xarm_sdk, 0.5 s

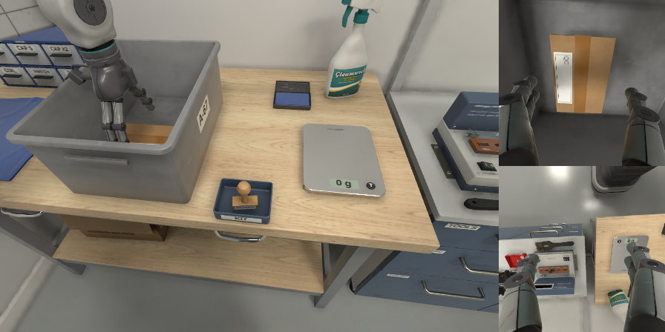R 488 -361 297, 0 0 -100, 0 100 0, 126, tips 0 -75 146, 12 74 147, -12 74 147. L 615 329 102, 0 0 -100, 100 0 0, 126, tips 0 75 146, 12 -74 146, -12 -74 146. Camera 224 12 453, 64 11 -76, 13 -99 -4
right.set_servo_cartesian([488.3, -361.4, 297.1, -179.9, -0.1, 180.0])
right.set_gripper_position(850)
right.move_thumb(0.0, -74.9, 145.6)
right.move_index(11.5, 73.6, 146.7)
right.move_middle(-11.5, 73.6, 146.7)
left.set_servo_cartesian([615.2, 329.0, 102.4, -180.0, 0.2, 89.7])
left.set_gripper_position(850)
left.move_thumb(0.0, 75.1, 145.6)
left.move_index(11.5, -73.7, 146.2)
left.move_middle(-11.5, -73.8, 146.2)

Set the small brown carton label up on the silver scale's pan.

right.set_servo_cartesian([488.4, -361.4, 297.0, -179.9, -0.1, 180.0])
left.set_servo_cartesian([615.3, 330.4, 87.4, -179.9, 0.1, 89.8])
left.set_gripper_position(794)
left.move_thumb(0.0, 69.8, 146.0)
left.move_index(11.5, -68.8, 146.6)
left.move_middle(-11.5, -68.9, 146.6)
